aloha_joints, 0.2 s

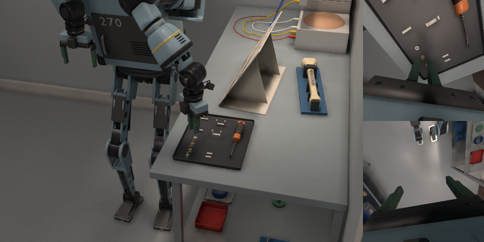R joints 168 -1 -147 139 -39 22 -112, 278 -111 204, 0 0 -100, 0 100 0, 110. L joints 127 -17 139 108 77 45 63, 420 381 80, -1 1 -100, 66 75 0, 20. Torso joints 482. Base. Camera 1792 782 1060, -79 -26 -55, -29 96 -2
[2.224, -0.300, 2.428, 1.881, 1.351, 0.778, 1.103, 0.18, 2.940, -0.016, -2.565, 2.420, -0.686, 0.385, -1.963, 1.00, 0.482, 0.000, 0.000, 0.000]

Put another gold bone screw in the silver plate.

[2.219, -0.286, 2.464, 1.861, 1.339, 0.744, 1.163, 0.18, 2.941, -0.016, -2.565, 2.420, -0.686, 0.385, -1.963, 1.00, 0.482, 0.000, 0.000, 0.000]
